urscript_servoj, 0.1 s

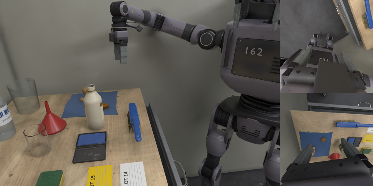R joints 12 102 3 92 -74 98 -145, 358 -539 1144, 12 5 -99, 52 85 11, 94. L joints 142 1 -88 77 141 -102 84, 277 -40 1306, 0 0 -100, 0 -100 0, 94. Torso joints 425. Camera 992 83 1395, -70 -57 -44, -62 78 -3
servoj([0.2166, 1.7876, 0.0497, 1.5999, -1.2957, 1.7092, -2.5336]) # right
rq_move(0) # right
servoj([2.4776, 0.0144, -1.5289, 1.3522, 2.4624, -1.7784, 1.4593]) # left
rq_move(0) # left
set_torso([0.425])

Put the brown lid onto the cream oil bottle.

servoj([0.1994, 1.6348, -0.0105, 1.5462, -1.4751, 1.6777, -2.4900]) # right
servoj([2.4780, 0.0146, -1.5287, 1.3505, 2.4630, -1.7803, 1.4583]) # left
